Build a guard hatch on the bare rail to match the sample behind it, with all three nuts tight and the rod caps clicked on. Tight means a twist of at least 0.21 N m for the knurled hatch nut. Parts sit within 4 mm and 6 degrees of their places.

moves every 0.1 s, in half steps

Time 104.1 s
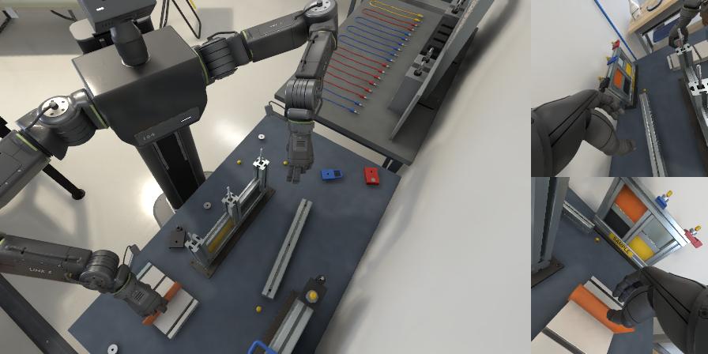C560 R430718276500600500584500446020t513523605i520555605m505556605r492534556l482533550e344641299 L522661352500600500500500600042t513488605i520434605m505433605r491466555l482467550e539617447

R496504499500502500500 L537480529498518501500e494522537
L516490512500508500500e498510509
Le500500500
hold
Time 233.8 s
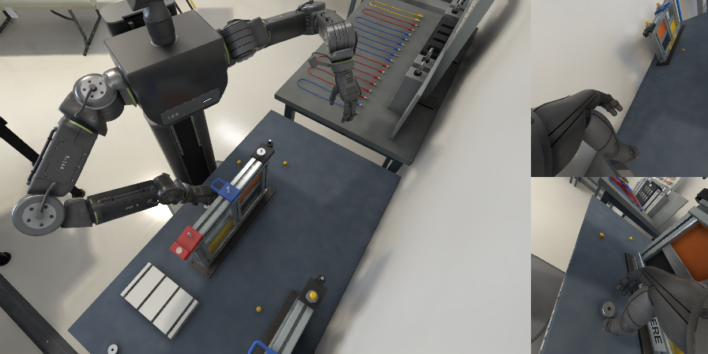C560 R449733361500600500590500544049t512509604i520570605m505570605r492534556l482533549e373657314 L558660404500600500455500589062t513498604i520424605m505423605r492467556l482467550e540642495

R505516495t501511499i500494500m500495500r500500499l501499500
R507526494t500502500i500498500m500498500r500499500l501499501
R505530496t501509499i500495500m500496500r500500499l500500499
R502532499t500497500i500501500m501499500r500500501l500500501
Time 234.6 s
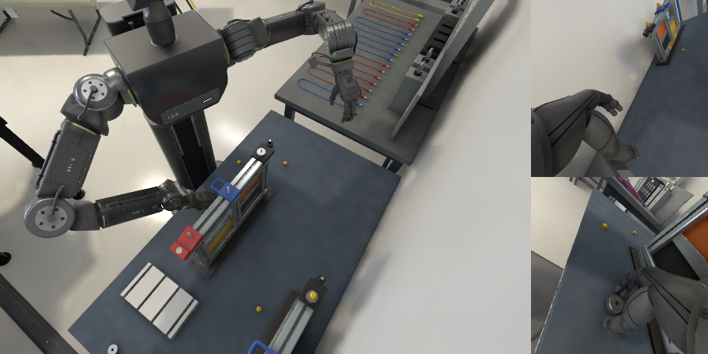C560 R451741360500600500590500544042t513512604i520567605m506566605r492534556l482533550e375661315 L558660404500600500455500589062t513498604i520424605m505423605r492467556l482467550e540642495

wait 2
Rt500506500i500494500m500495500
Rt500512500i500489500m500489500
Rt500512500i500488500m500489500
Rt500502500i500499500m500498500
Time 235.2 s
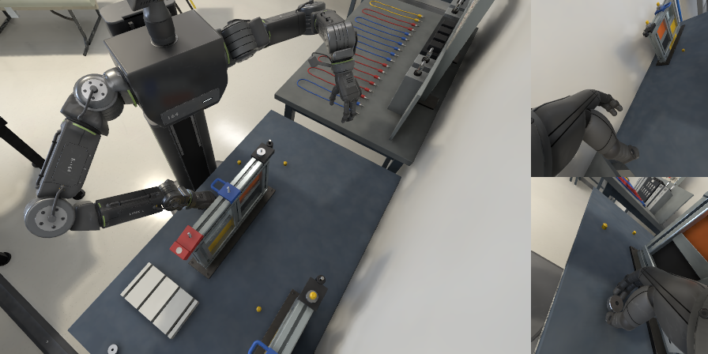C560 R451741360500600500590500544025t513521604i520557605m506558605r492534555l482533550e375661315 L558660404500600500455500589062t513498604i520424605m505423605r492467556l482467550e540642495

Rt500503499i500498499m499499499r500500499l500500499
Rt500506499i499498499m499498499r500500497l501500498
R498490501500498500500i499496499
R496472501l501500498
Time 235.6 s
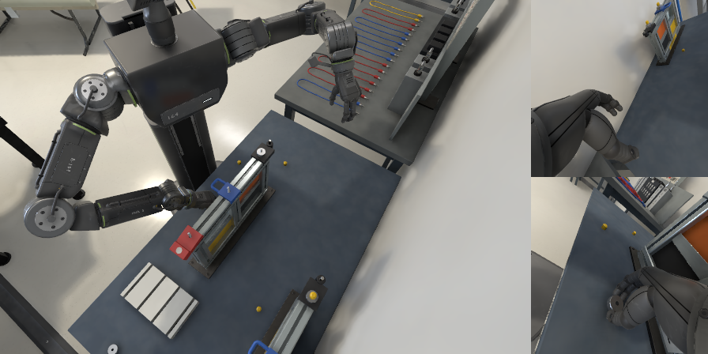C560 R451740360499600500589501545023t512522604i520557605m505558605r492534553l483533549e375661315 L558660404500600500455500589062t513498604i520424605m505423605r492467556l482467550e540642495

R492444494500492500500t501506499i500496500m500496500r500500498l501500498e496450485
R482414482500486500500m500496499r500500498
R475390470500476500500r500500498l500500498e465394485
R468374461500470500500t500507499i499496499m500496499r500500498l500500498e439404505
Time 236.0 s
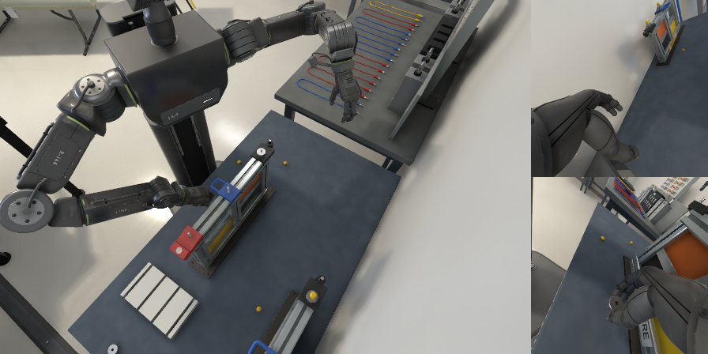C560 R448728357500600499586501551023t513522604i520556606m505557605r492533551l483533547e372649312 L558660404500600500455500589062t513498604i520424605m505423605r492467556l482467550e540642495

R465364456500464500500e427420521
R465360456502464499500
R468358459502464501500
R472356460502466501500
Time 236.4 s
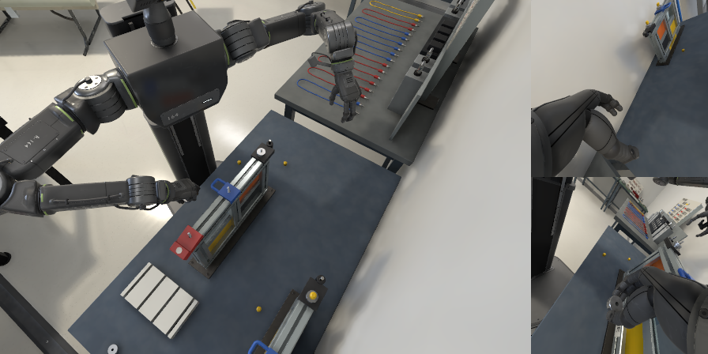C560 R442700348500600499571501570023t512521605i519556605m505557605r492533550l482533545e359636317 L558660404500600500455500589062t513498604i520424605m505423605r492467556l482467550e540642495

R480356464502474501500
R493358469
R513372480500504500500e501460502
R536392496500524500500e519454493
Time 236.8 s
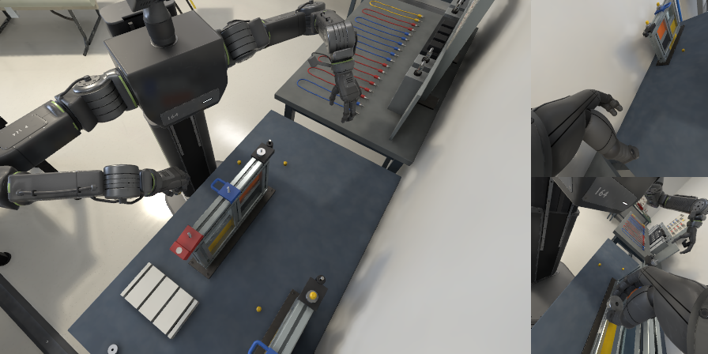C560 R442676343500600499567500574023t512521605i519556605m505557605r492533550l482533545e354629320 L558660404500600500455500589062t513498604i520424605m505423605r492467556l482467550e540642495

R562420514501544502500
R587446528501562502500
R605466533502572499500
R616478530501576498500
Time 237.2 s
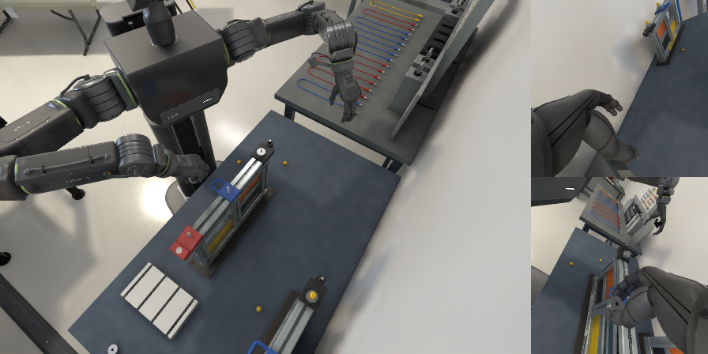C560 R458666347498600500590502544023t512521605i519556605m505557605r492533550l482533545e365620316 L558660404500600500455500589062t513498604i520424605m505423605r492467556l482467550e540642495

R614486516501564496500e615432480
R604488494501544496500e603448488
R580498475499524496500
R550512471499508498500
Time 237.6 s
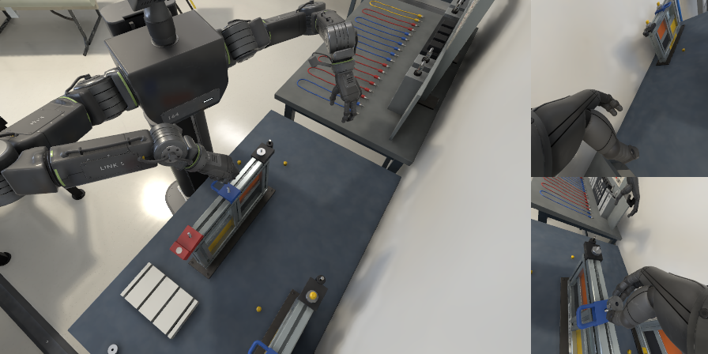C560 R475665346498600500598502519023t512521605i519556605m505557605r492533550l482533545e383610313 L558660404500600500455500589062t513498604i520424605m505423605r492467556l482467550e540642495

R525520476499500498500
hold
hold
hold
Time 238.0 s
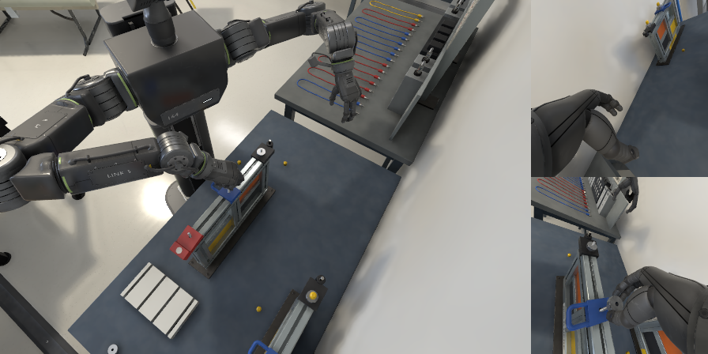C560 R477668343499600500598501520023t512521605i519556605m505557605r492533550l482533545e386611312 L558660404500600500455500589062t513498604i520424605m505423605r492467556l482467550e540642495

R498498501499500498500
hold
hold
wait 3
R499506502498500501500
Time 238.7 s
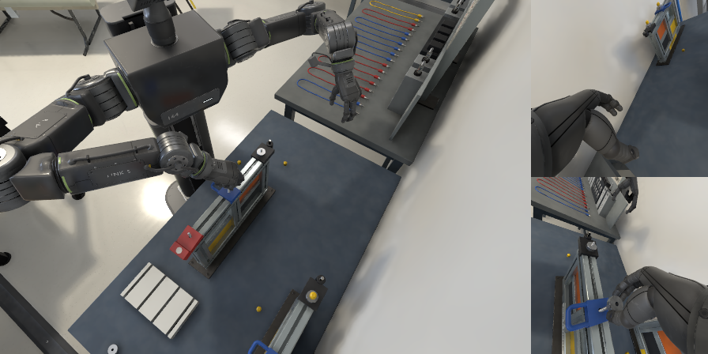C560 R478668343500600500598500520023t512521605i519556605m505557605r492533550l482533545e386611312 L558660404500600500455500589062t513498604i520424605m505423605r492467556l482467550e540642495

R499510502
R499512502
R498512501
R498510501
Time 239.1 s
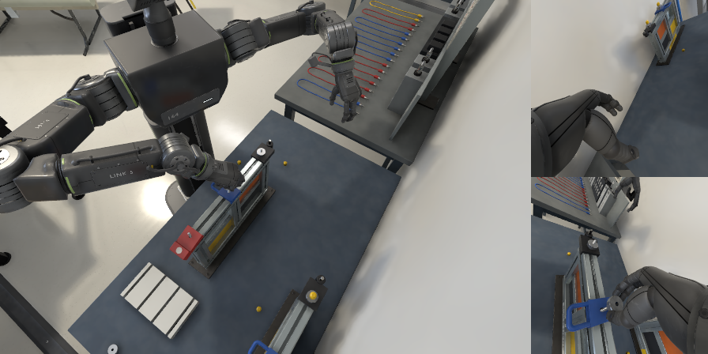C560 R478670344499600499598501520023t512521605i519556605m505557605r492533550l482533545e387612311 L558660404500600500455500589062t513498604i520424605m505423605r492467556l482467550e540642495

R496510501
hold
hold
R498500501
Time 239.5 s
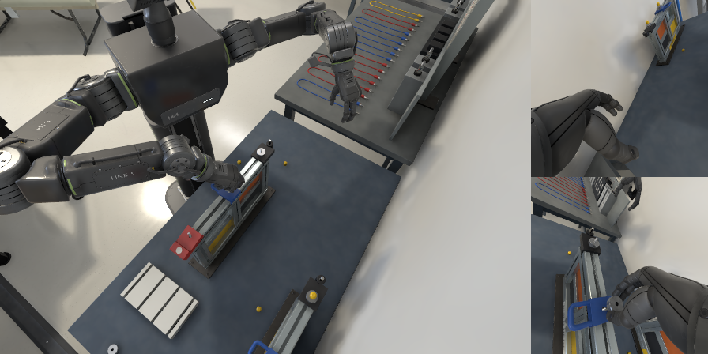C560 R478671344499600499598501520023t512521605i519556605m505557605r492533550l482533545e387613311 L558660404500600500455500589062t513498604i520424605m505423605r492467556l482467550e540642495

hold
hold
R498508501t500511497i500495499m500494498r500501499l500501499
R496516501t500512497
R496524501t500514497i500494499m500493498r500501498
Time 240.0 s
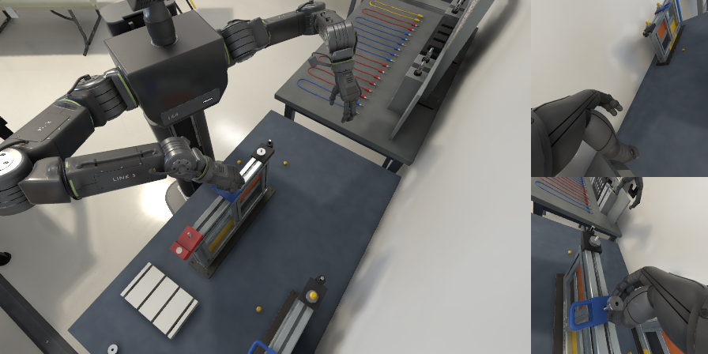C560 R478673344499600499598501520022t512522605i520556605m505557605r492534549l482534544e388613311 L558660404500600500455500589062t513498604i520424605m505423605r492467556l482467550e540642495

R498524501500502500500l500501499
R498520501500512500500t501513497r500501499
R498514501500526500500t502513496m500493497l500501499
R498508501501556502500r499501499e519490501
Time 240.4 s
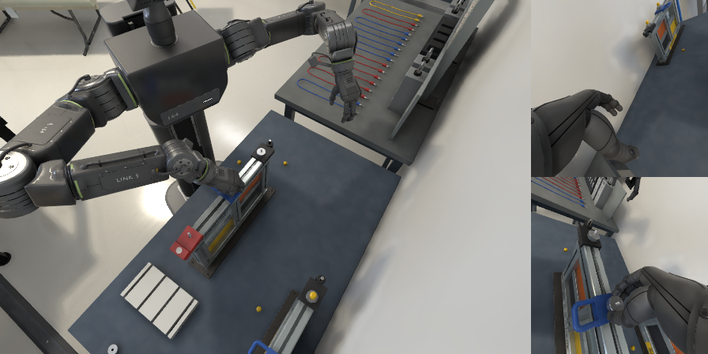C560 R478677344499600500600501510021t511522605i521555606m505556605r492535548l482535543e388615310 L558660404500600500455500589062t513498604i520424605m505423605r492467556l482467550e540642495

R498504501501586502500e538486502
R500504500500608500500
R500502500499618498500e589468512
R498502501498612499500e607434532
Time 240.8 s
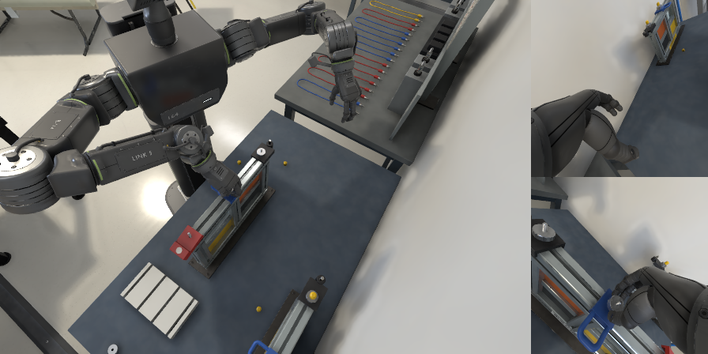C560 R478677344498600502585502447021t511522604i521555605m505556605r491535547l482535543e398612311 L558660404500600500455500589062t513498604i520424605m505423605r492467556l482467550e540642495

R498502501498600499500e606410551
R498502501498566501500t504513497r500501500
R498500501498532501500e541464526
hold
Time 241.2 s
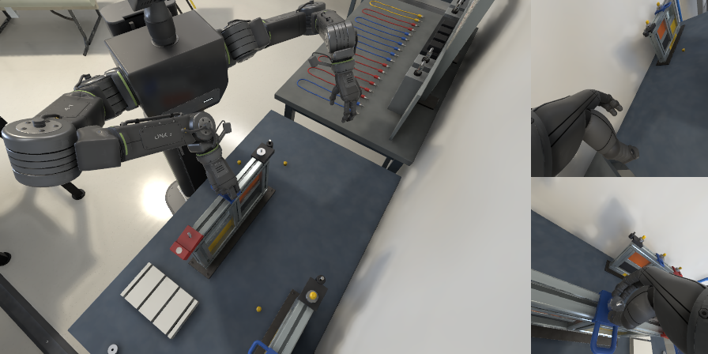C560 R478677344499600501561501420021t510522604i520554605m505556605r491536547l482535543e411600318 L558660404500600500455500589062t513498604i520424605m505423605r492467556l482467550e540642495

hold
Rt505513497
R498502501t504510498i499496499m500495499
Rt501503500i500499500m500498500
Rt500499500i500501500m500501500
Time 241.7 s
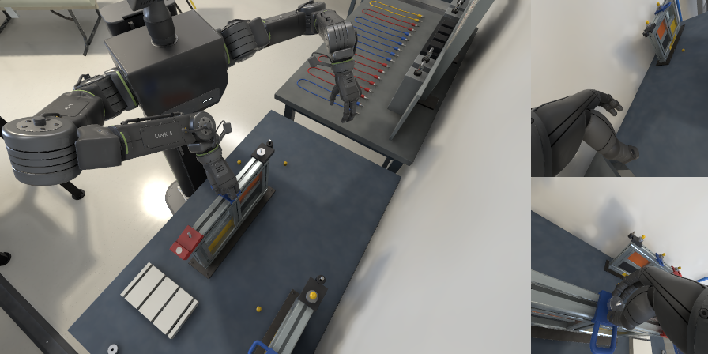C560 R478677344499600501560501420022t511521605i521555606m505556605r491536547l482535543e412599318 L558660404500600500455500589062t513498604i520424605m505423605r492467556l482467550e540642495

Rt500499500i500502500m500501500
Rt500499500i500502500m500502500
Rt500498500i500503500m500503500
Rt500495500i500507500m500506500r500499501l500500501
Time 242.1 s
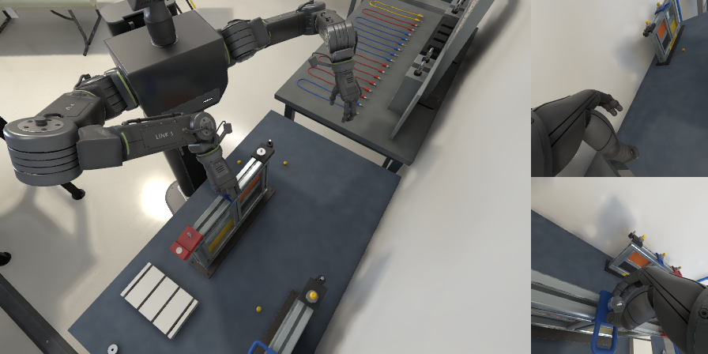C560 R478677344499600501560501420027t511519605i521558606m505559605r491536547l482535543e412599318 L558660404500600500455500589062t513498604i520424605m505423605r492467556l482467550e540642495

Rt501489500i500512500m500511500r500500503l500499503
Rt501487500i500514500m500513500r500500504
Rt501491500i499510500m500509500r500499503l501498503
Rt501495500r500498504l501499503
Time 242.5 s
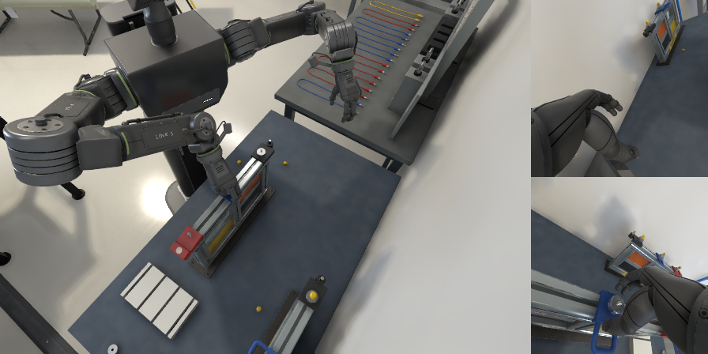C560 R478677344499600501560501420053t512507605i520572606m505572605r491535551l482533547e412599318 L558660404500600500455500589062t513498604i520424605m505423605r492467556l482467550e540642495

hold
R499500498r500499503
R506500486499500498500l500500502e500490506
R517500472497500497500r500500502e503482512
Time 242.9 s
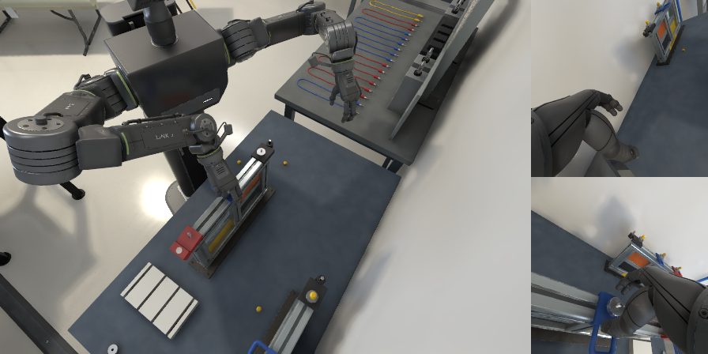C560 R479677343499600501560501420054t512506605i520572606m505572605r491534554l482533549e412599318 L558660404500600500455500589062t513498604i520424605m505423605r492467556l482467550e540642495

R529498479497496497500e514484513
R540498493499490498500e524494510
R540498493500486500500t501503500e517504501
R534498482500486500500t502507500e501518489
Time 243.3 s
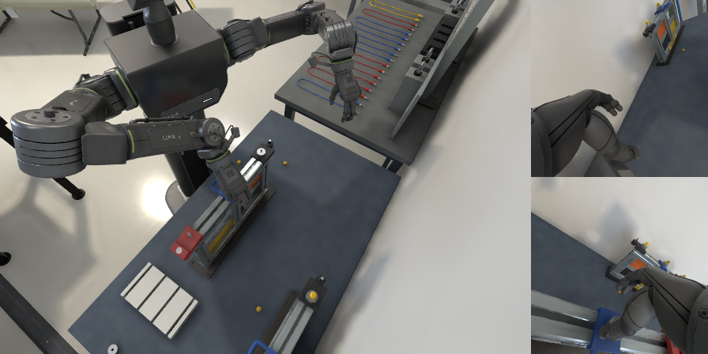C560 R486677340500600500565500424060t513500604i520572606m505572605r491534556l482533550e415597320 L558660404500600500455500589062t513498604i520424605m505423605r492467556l482467550e540642495

R516500468499486498500t501509500
R495500462499486498500t499510500
R475500470499484498500
R463500479500484500500t493505500
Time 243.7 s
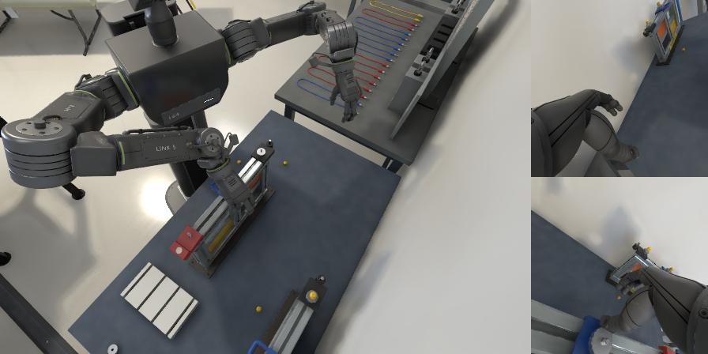C560 R486677334500600500571500430048t517512604i520572606m505572605r491534556l482533550e410600317 L558660404500600500455500589062t513498604i520424605m505423605r492467556l482467550e540642495

R459500501500484500500t493500500
R464500519500484500500t493496500
R481500536500484500500t496494500
R498500544500484500500t499492500
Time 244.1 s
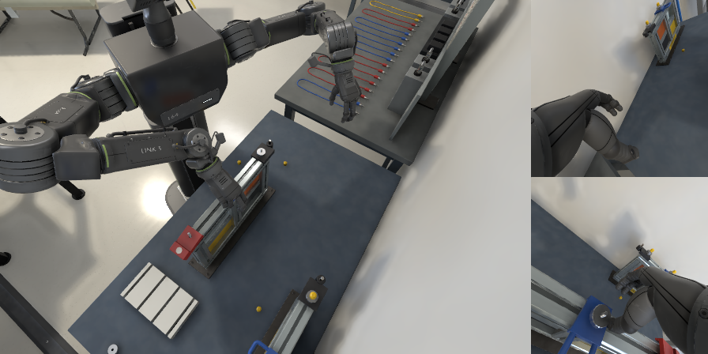C560 R481677337500600500578500437047t506513604i520572606m505572605r491534556l482533550e404601316 L558660404500600500455500589062t513498604i520424605m505423605r492467556l482467550e540642495

R518500543500484500500t502491500
R533500534500484500500t507492501e538496508
R540498518500486500500t511497501e533498505
R541498499500486500500t514503502e521502502
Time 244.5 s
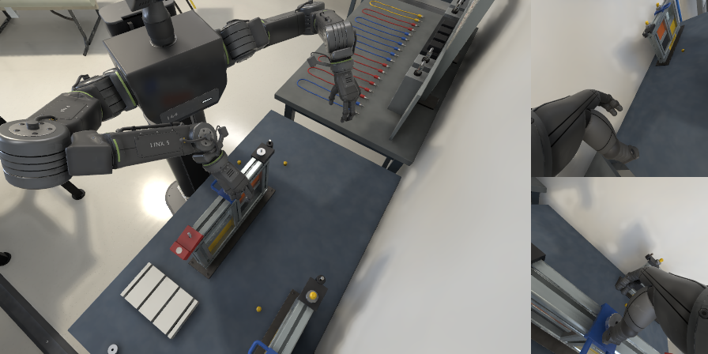C560 R486677342500600500584500445063t510497604i520572606m505572605r491534556l482533550e409600317 L557659404500600500455500589062t513498604i520424605m505423605r492467556l482467550e540642495

R531500477499486498500t511508501e499506496
R512500461499486498500t505510501
R487500462501486498500t501509500
R469498469500486500500t496507500
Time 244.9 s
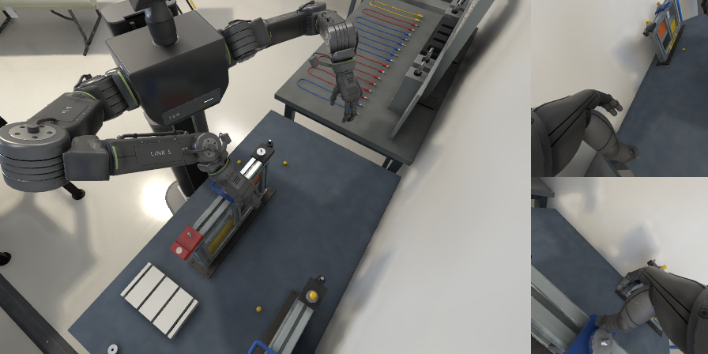C560 R488677337500600500588500453050t524510604i520572606m505572605r491534556l482533550e407601316 L558660404500600500455500589062t513498604i520424605m505423605r492467556l482467550e540642495

R459500489500484500500t492502500
R460500507500484500500t490496500
R469502530500484500500t490489501
R481502545500484500500t494484501
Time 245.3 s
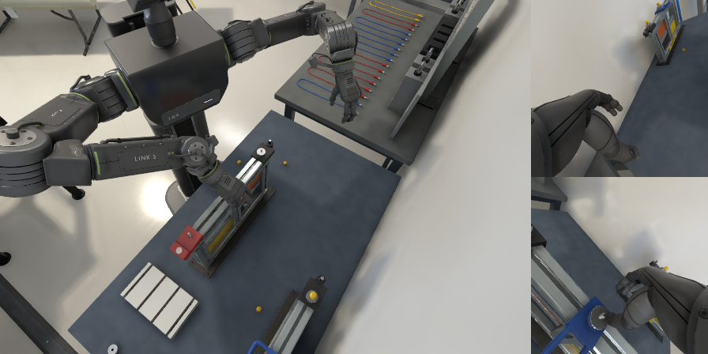C560 R483677338500600500592500461043t508518604i520572606m505572605r491534556l482533550e400602315 L558660404500600500455500589062t513498604i520424605m505423605r492467556l482467550e540642495

R501500549500484500500t499482501
R521500546500484500500t506484500e537494506
R535500530500484500500t511492500e539494506
R540500510500486500500t511500501e533496505
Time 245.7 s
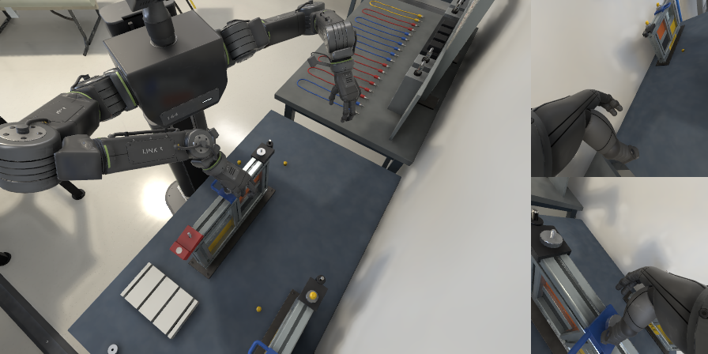C560 R485677344500600499595500470064t508496603i520572606m505572605r491534556l482533550e404601316 L557659404500600500455500589062t513498604i520424605m505423605r492467556l482467550e540642495

R533500484501486498500t508505501e513500501
R520500467501486498500t503507501e495504497
R497498461499486498500t499508500
R479500462500484500500t495509500
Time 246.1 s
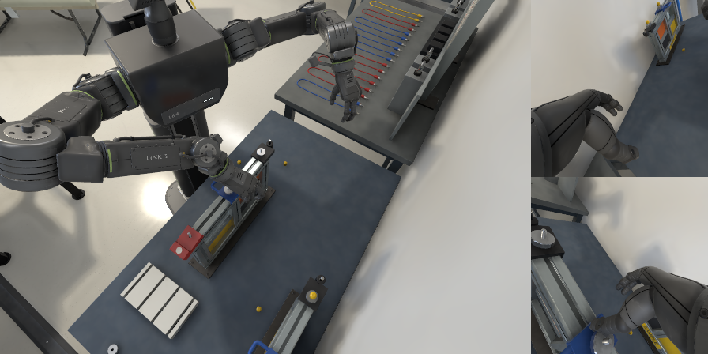C560 R490677341500600500598500479056t529504603i520572606m505572605r491534556l482533550e405601316 L558660405500600500455500589062t513498604i520424605m505423605r492467556l482467550e540642495

R466500474500484500500t488507500
R460502490500484500500t482501501
R460502513500484500500t482491501
R468504534500482500500t485484501
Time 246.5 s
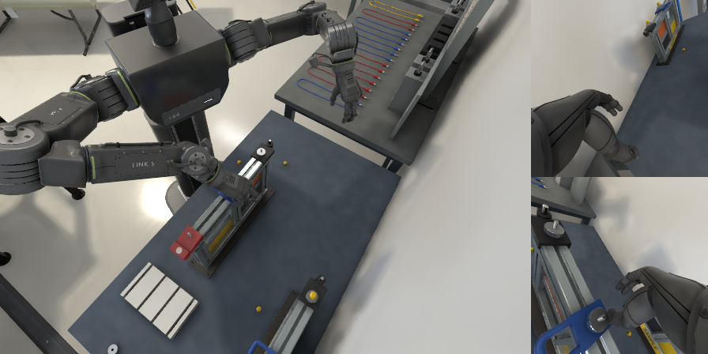C560 R485677339500600500599500488038t509522602i520572606m505572605r491534556l482533550e398601315 L558660403500600500455500589062t513498604i520424605m505423605r492467556l482467550e540642495

R484504548500482500500t492479501
R504502551500484500500t500479501
R524500541500486500500t507486501
R535500521500486500500t511495501e541492507
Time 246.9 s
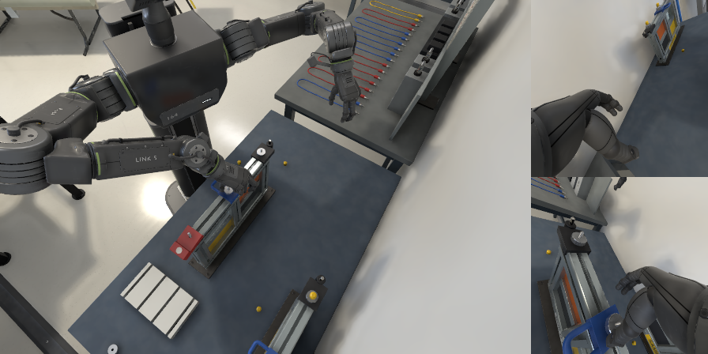C560 R485678347500600500600500498067t502493602i520572606m505572605r491534556l482533550e401601316 L557659404500600500455500589062t513498604i520424605m505423605r492467556l482467550e540642495

R537498498499486498500t514502502e531492508
R533500476499484498500t510509501
R514500463499484498500t502512501
R497500459500484500500t496514501e476514490
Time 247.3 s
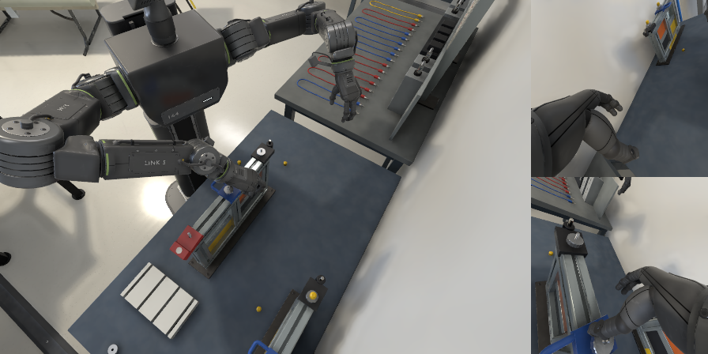C560 R490678344500600500600500507063t530497603i520572606m505572605r491534556l482533550e405600317 L558660405500600500455500589062t513498604i520424605m505423605r492467556l482467550e540642495

R476500467499484498500t491512501e461518488
R465500479499484498500t481511501
R462500498500482500500t475507502
R466502512500482500500t471501502
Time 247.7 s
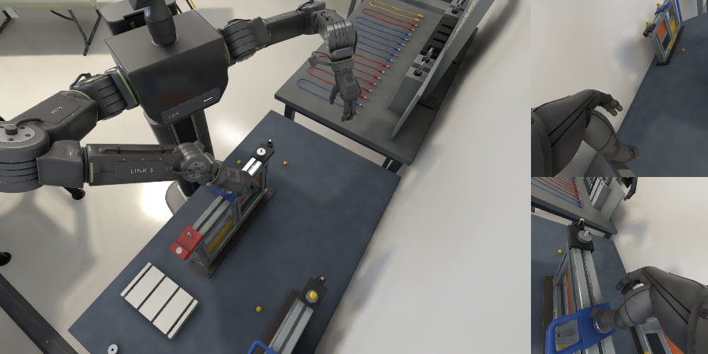C560 R484677343500600500599500516051t531509603i520572606m505572605r491534556l482533550e398602315 L558660405500600500455500589062t513498604i520424605m505423605r492467556l482467550e540642495

R478504510t470500501
R489504505500492500500t475501499
Rt481504498
Rt489505499
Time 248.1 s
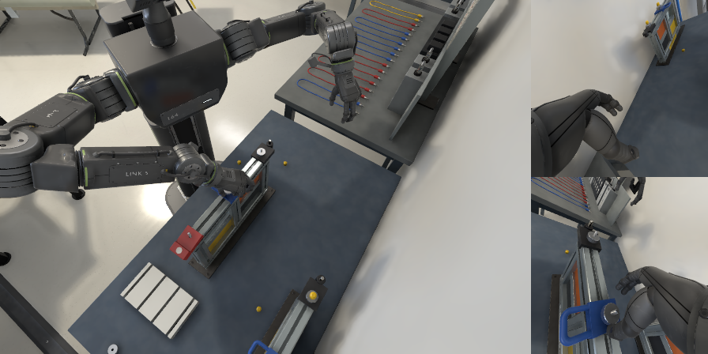C560 R482678344500600500598500520053t502507603i520572606m505572605r491534556l482533550e396602315 L558660403500600500455500589062t513498604i520424605m505423605r492467556l482467550e540642495

Rt496505500
Rt501503501
Rt504503501
R499500502t506502501
